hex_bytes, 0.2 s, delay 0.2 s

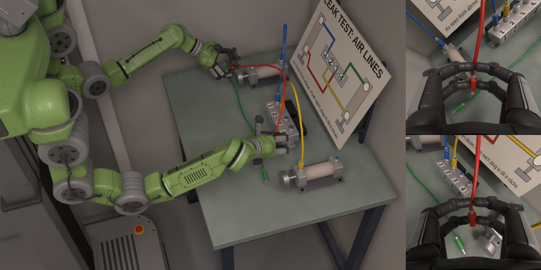R 149 1202 954, 53 57 62, 84 -31 -44, 0, tips 18 -9 130, 18 6 130, -18 11 128, -18 -14 130. L 39 1211 1288, 80 59 -5, -35 40 -85, 0, tips 19 8 130, 18 -7 131, -18 -13 129, -18 13 130. Base. Camera 1316, -5 77 63, 100 6 0

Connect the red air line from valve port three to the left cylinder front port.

8FE7A494079B9FC949FFF80080080080080080080080080080080080086F74584C88D9CD666FFF80080080080080080080080D7FA800800800800800800
